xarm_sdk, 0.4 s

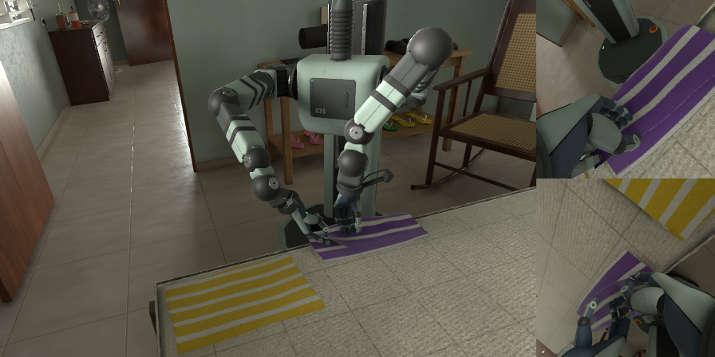R 440 114 70, -54 83 -11, 10 -7 -99, 0, tips 28 66 79, 25 92 102, 4 33 54, -9 32 49. L 411 165 45, 32 34 -88, 63 62 47, 25, tips 13 -21 104, 18 -58 105, 3 -59 105, -11 -61 102. Camera 1214 375 636, -77 -44 -47, -47 88 -7
right.set_servo_cartesian([439.8, 113.7, 70.2, -96.6, -2.6, 33.3])
right.set_gripper_position(0)
right.move_thumb(27.7, 65.6, 79.3)
right.move_index(24.5, 92.4, 101.8)
right.move_middle(4.3, 33.3, 53.7)
right.move_ring(-8.6, 31.7, 49.2)
left.set_servo_cartesian([411.4, 164.6, 45.0, 152.1, -0.9, 135.3])
left.set_gripper_position(263)
left.move_thumb(12.9, -21.1, 103.7)
left.move_index(17.6, -57.9, 104.8)
left.move_middle(3.0, -59.3, 104.6)
left.move_ring(-10.6, -61.2, 102.2)

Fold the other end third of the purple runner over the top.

right.set_servo_cartesian([439.7, 113.7, 70.4, -96.6, -2.6, 33.3])
right.move_thumb(28.0, 65.4, 79.7)
right.move_index(24.3, 93.1, 101.8)
right.move_middle(4.4, 33.2, 54.4)
right.move_ring(-8.5, 31.6, 49.0)
left.set_servo_cartesian([411.6, 164.0, 23.9, 151.9, -0.7, 135.2])
left.set_gripper_position(319)
left.move_thumb(12.5, -17.7, 104.3)
left.move_index(17.7, -60.7, 105.3)
left.move_middle(3.0, -60.2, 105.0)
left.move_ring(-10.6, -61.3, 102.2)
